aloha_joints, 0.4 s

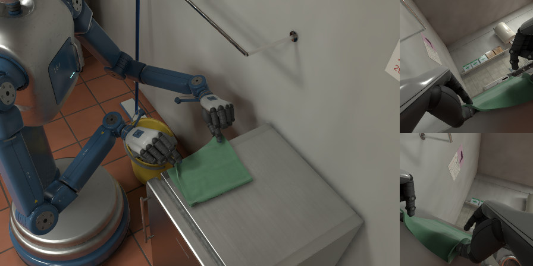R joints 12 21 -64 122 -73 -94 85, 594 -79 887, 80 -23 -56, 45 -39 80, 23, tips 21 35 177, 22 97 178, 9 61 105, -14 57 93, -30 55 84. L joints 11 23 -16 100 104 -37 -67, 738 72 883, 44 -71 -55, -38 40 -83, 0, tips 21 -45 176, 25 -65 176, 9 -64 89, -14 -61 80, -32 -59 73. Torso joints 364. Camera 846 -1044 2176, -11 65 -75, 98 22 4
[0.199, 0.409, -0.276, 1.740, 1.813, -0.639, -1.164, 0.00, 0.021, -0.045, 0.176, 0.025, -0.065, 0.176, 0.009, -0.064, 0.089, -0.014, -0.061, 0.080, -0.032, -0.059, 0.073, 0.204, 0.359, -1.113, 2.123, -1.275, -1.639, 1.477, 0.17, 0.021, 0.035, 0.177, 0.022, 0.097, 0.178, 0.009, 0.061, 0.105, -0.014, 0.057, 0.093, -0.030, 0.055, 0.084, 0.364]

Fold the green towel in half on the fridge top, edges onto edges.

[0.199, 0.409, -0.276, 1.741, 1.813, -0.639, -1.164, 0.00, 0.023, -0.069, 0.168, 0.029, -0.043, 0.165, 0.009, -0.064, 0.089, -0.015, -0.061, 0.080, -0.031, -0.059, 0.073, 0.176, 0.379, -1.124, 2.152, -1.304, -1.648, 1.477, 0.29, 0.019, 0.022, 0.177, 0.022, 0.107, 0.178, 0.009, 0.061, 0.106, -0.014, 0.057, 0.093, -0.030, 0.055, 0.084, 0.364]
